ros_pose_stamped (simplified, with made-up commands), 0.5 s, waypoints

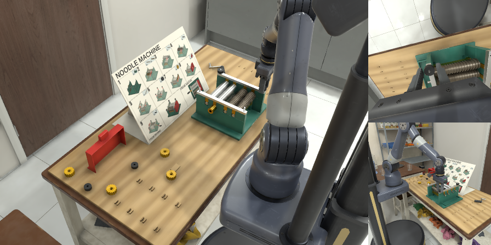R 241 -407 903, 0 0 -100, 5 100 0, 35. Base. Camera -36 744 1791, 35 -64 -69, -87 -49 1
pose: {position: {x: 0.2414, y: -0.4067, z: 0.9031}, orientation: {x: 0.026, y: 1.000, z: 0.000, w: 0.001}}
gripper: {position: 0.0346}
base: {forward: 0.0000, left: 0.0000, turn_left: 0.000}

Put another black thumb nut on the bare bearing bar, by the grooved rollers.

pose: {position: {x: 0.2414, y: -0.4067, z: 0.9431}, orientation: {x: 0.027, y: 1.000, z: 0.000, w: 0.001}}
base: {forward: 0.0001, left: 0.0002, turn_left: 0.000}
